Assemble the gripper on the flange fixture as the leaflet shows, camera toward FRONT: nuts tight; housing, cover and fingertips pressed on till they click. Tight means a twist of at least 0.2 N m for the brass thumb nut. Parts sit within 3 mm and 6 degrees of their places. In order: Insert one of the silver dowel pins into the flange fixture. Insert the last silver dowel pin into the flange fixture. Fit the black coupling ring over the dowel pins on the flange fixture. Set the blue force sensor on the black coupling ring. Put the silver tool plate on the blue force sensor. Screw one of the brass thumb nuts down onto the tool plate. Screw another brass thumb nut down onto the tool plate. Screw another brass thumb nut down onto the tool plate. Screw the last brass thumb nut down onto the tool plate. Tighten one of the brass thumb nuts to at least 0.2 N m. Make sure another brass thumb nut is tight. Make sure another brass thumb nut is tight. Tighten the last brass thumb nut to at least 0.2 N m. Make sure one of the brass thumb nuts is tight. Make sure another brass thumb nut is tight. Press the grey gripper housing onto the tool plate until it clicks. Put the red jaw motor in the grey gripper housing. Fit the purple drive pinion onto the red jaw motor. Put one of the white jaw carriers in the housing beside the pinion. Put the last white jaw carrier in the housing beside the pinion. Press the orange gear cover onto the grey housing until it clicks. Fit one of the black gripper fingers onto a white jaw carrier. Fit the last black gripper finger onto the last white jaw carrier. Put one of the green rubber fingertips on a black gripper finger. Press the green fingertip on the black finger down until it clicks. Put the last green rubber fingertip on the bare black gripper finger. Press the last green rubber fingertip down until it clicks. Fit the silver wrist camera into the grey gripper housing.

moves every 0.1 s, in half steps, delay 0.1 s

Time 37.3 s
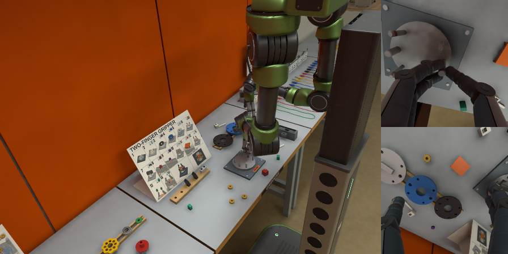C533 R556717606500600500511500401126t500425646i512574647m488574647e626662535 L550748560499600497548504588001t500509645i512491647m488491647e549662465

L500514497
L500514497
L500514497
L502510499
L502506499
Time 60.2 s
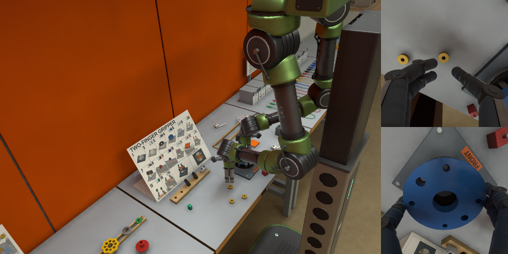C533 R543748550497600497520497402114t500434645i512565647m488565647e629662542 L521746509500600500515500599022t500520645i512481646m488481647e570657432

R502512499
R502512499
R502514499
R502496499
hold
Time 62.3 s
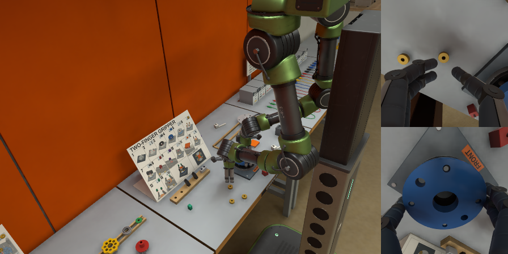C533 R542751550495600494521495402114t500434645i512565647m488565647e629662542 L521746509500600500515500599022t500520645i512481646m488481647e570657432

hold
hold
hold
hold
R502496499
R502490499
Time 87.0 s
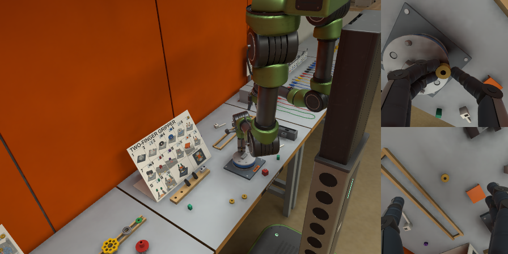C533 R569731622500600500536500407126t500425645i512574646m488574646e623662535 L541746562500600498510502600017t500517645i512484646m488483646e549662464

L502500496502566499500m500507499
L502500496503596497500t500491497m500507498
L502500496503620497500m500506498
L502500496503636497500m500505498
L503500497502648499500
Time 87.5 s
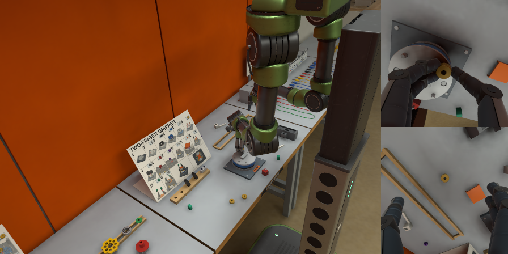C533 R569731622500600500536500407126t500425645i512574646m488574646e623662535 L541746562499600499557501582016t500518645i512485646m488485646e547662469

L502500496500654497500
L502500496500656497500
L501500494497656497500
L501500494499656498500
L501500494497656500500
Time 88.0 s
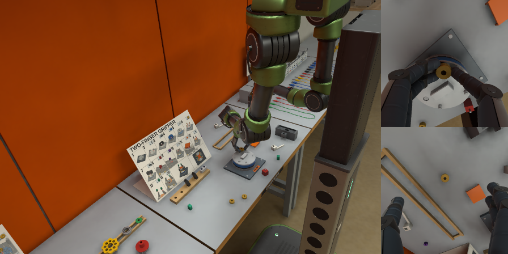C533 R569731622500600500536500407126t500425645i512574646m488574646e623662535 L541746562499600501600501491016t500517645i512485646m488485646e542657487

L499500496497656500500
L499498496497656500500
L498498494497656500500
L499498496497656503500
L497500497497654503500
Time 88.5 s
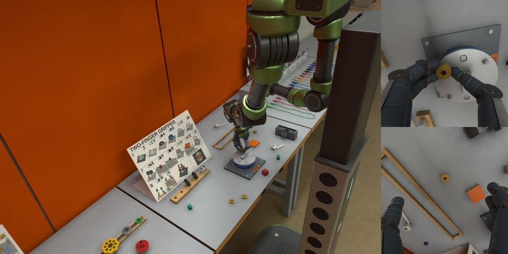C533 R569731622500600500536500407126t500425645i512574646m488574646e623662535 L541746561501600502541501409015t500517645i512485646m488485646e544651501

L497500497498654504500
L497500497500656503500
L497500497500656503500
L497500500500656503500
L497500500500656503500
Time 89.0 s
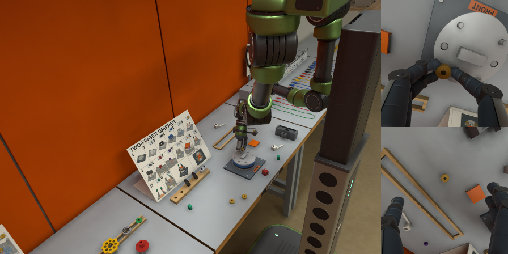C533 R569731622500600500536500407126t500425645i512574646m488574646e623662535 L541746561502600501440502420015t500517645i512485646m488484646e550654496

L497500500501656504500
L499500498503658503500
L500500500503658503500
L500500500504658502500
L502500499504656502500
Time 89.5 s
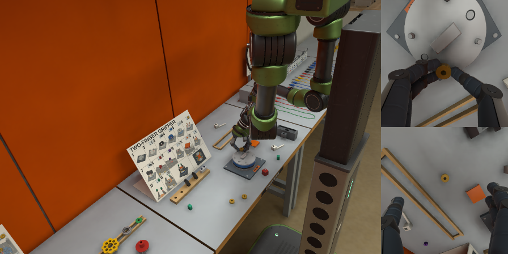C533 R569731622500600500536500407126t500425645i512574646m488574646e623662535 L541746562502600499401502513015t500517645i512485646m488485646e551660477

L502500499504652502500
L502500499504640502500
L502500499506626501500
L502500499506604501500
L500498500506570501500
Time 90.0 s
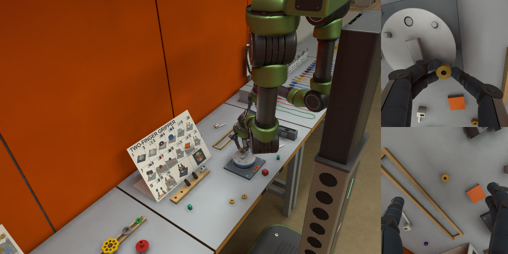C533 R569731622500600500536500407126t500425645i512574646m488574646e623662535 L541746562501600498456502590015t500518645i512485646m488485646e549662465

hold
hold
hold
hold
L502494499502496499500t500492498
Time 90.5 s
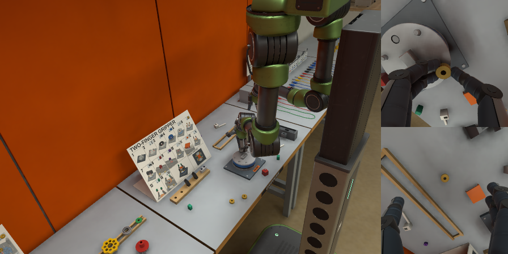C533 R569731622500600500536500407126t500425645i512574646m488574646e623662535 L541746562500600500477500597015t500517645i512485646m488484646e549662463

L500490497500488500500t500497499i500503499m500502499
L502488496500460500500t500501500i500499500m500499500
L500486497500428500500t500502500i500498500m500498500
L500484497500400500500t500502500i500497500m500497500
L499490498501376502500t500502500i500496500m500497500
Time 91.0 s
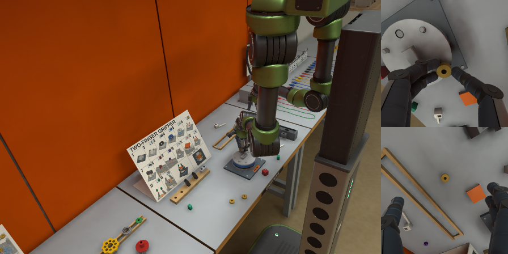C533 R569731622500600500536500407126t500425645i512574646m488574646e623662535 L541745562501600499455501589020t500520646i512484647m488483646e550662464

L499494498500362503500t500502499i500497500m500497500
L497496500500352503500
L499496498500348503500i500498500
L499498498500348503500m500499500
L500498497498348501500t500500501
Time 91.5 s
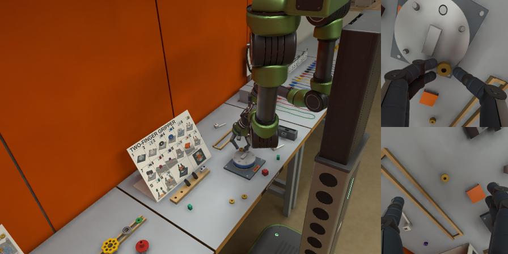C533 R569731622500600500536500407126t500425645i512574646m488574646e623662535 L541744562501600500401501515025t500522645i512480647m488480646e551660479

L502498496498348501500i500499500
L502498496497348500500t500500501
L502498493497348500500
L501498494496348498500
L503496495496348498500
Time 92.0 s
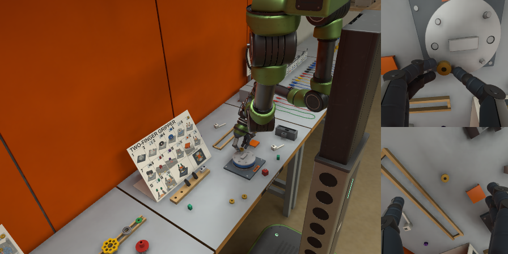C533 R569731622500600500536500407126t500425645i512574646m488574646e623662535 L541744562500600502437501422026t500522646i512479647m488479646e550654496

L502496496497348497500
L503496497497348497500
L502498496499348498500
L503498497499348498500
L503498497500348497500
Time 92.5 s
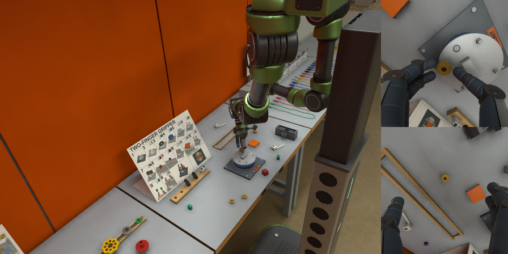C533 R569731622500600500536500407126t500425645i512574646m488574646e623662535 L541744562499600500535501406026t500522646i512479647m488479646e544652499

L503498497500348497500
L503498497500348497500
L503500497500348497500
L502500499502348499500
L502502499503348497500
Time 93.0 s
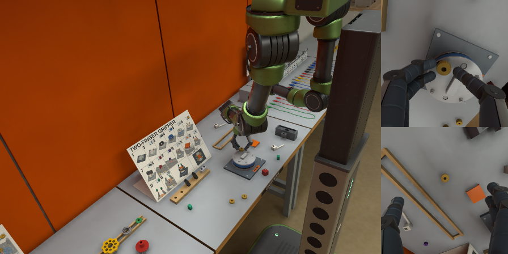C533 R569731622500600500536500407126t500425645i512574646m488574646e623662535 L541744562499600499599501483026t500522646i512479647m488479646e543658484

L500506500504348499500
L500512500503348500500
L500514500503366500500
L501508502504408499500
hold
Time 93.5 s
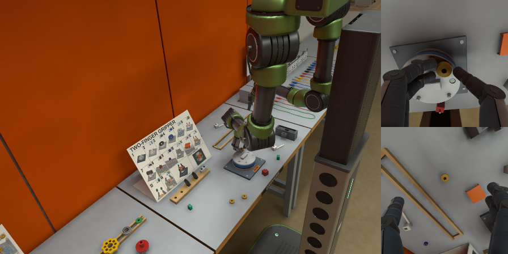C533 R569731622500600500536500407126t500425645i512574646m488574646e623662535 L541746562500600498567501574026t500522646i512479647m488479646e547662469

L500500500
hold
hold
hold
hold
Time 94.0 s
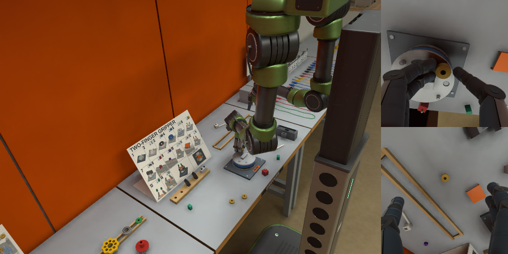C533 R569731622500600500536500407126t500425645i512574646m488574646e623662535 L541746562500600500557500582026t500522646i512479647m488479646e547662467

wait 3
L500500497t500494500i500505500m500505500
hold
Lt500494500i500505500
Lt500499500i500505500m500505500
L500498497500516500500t500498499i500501500m500501500
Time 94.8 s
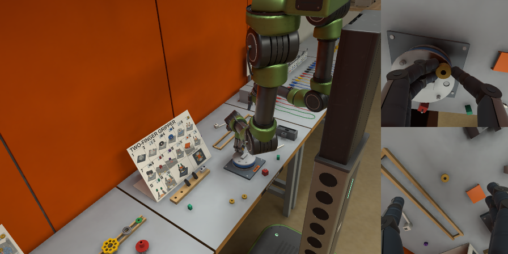C533 R569731622500600500536500407126t500425645i512574646m488574646e623662535 L541746562500600500557500582018t500518646i512483647m488483647e547662467

L500500497500558500500t500494498i500503499m500503499
L502500496500604500500t500490496i500505498m500504498
L502500496500634500500t500489496i500506498m500506498
L502498496500648500500i500506498m500505498
L502498496499652498500
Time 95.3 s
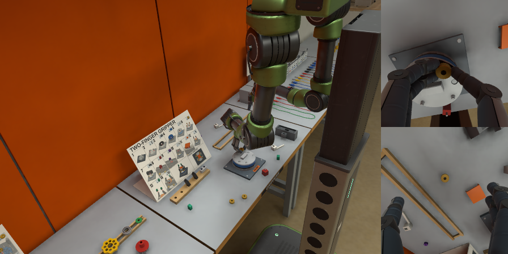C533 R569731622500600500536500407126t500425645i512574646m488574646e623662535 L541747562499600500595501532016t500517645i512484647m488484646e544660477

L501498494499654498500
L499498496499654498500
L499498496499654498500
L499498496497652500500
L499498496497652500500
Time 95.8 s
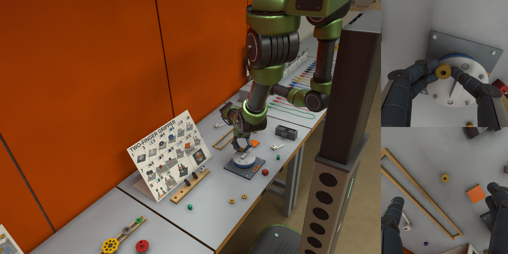C533 R569731622500600500536500407126t500425645i512574646m488574646e623662535 L541747561500600501575501434016t500517645i512484647m488484646e542654495

L499496496497652500500
L499496496497654500500
L497498497498654501500
L499498498498654501500
L499498498500654503500
